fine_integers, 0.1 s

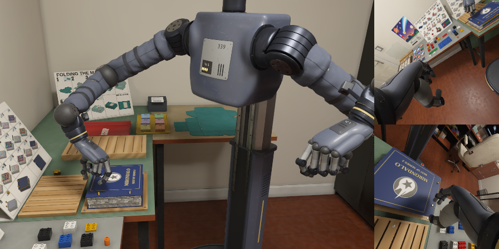R 465 -184 106, 19 -4 -98, -66 73 -16, 37, tips 15 21 124, 24 73 125, 6 73 125, -9 40 66, -21 39 59. L 229 434 304, 0 0 -100, -88 48 0, 22, tips 16 -21 107, 17 -73 108, 6 -44 74, -10 -40 66, -21 -39 60. Base. Camera 823 685 631, -61 -71 -35, -76 65 2
46488,-18445,10600,-10843,27699,-1643,3731,1502,2102,12418,2391,7343,12491,600,7323,12516,-946,4046,6555,-2142,3875,5936,22947,43403,30353,-16088,26981,-13,2212,1637,-2107,10675,1655,-7267,10766,603,-4371,7414,-996,-3995,6601,-2098,-3876,5995,0,0,0

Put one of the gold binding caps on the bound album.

47075,-19823,10437,-6246,27893,-1988,3763,1513,2059,12420,2389,7359,12489,599,7339,12513,-949,4060,6558,-2098,3954,5966,22960,43453,30315,-16091,26974,-11,2194,1606,-2100,10687,1658,-7272,10762,605,-4364,7365,-1002,-3984,6519,-2080,-3916,5960,-2,0,0
